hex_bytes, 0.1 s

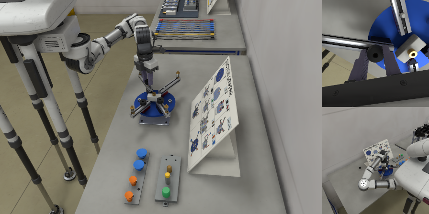R -95 671 1008, 0 100 1, 68 0 -73, 27. Base. Camera 820, -3 63 77, 100 5 0

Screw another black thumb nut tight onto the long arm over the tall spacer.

8008008077F68059E7CF9800800800
